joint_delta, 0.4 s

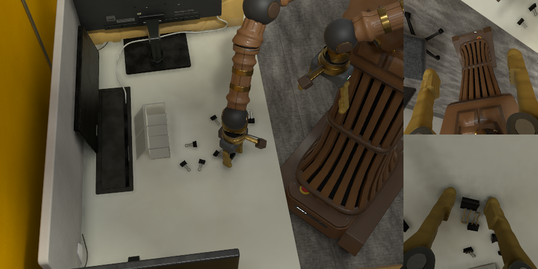R joints 101 11 18 72 -37 -34 -70, 535 -227 16, 0 0 -100, 100 7 0, 44. L joints 147 -11 41 84 -16 -64 48, 428 -44 363, 0 0 -100, 0 -100 0, 100. Torso joints 405. Camera 1181 214 1373, -40 -35 -85, -63 77 -2

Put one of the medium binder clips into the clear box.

R499501500499501499500460
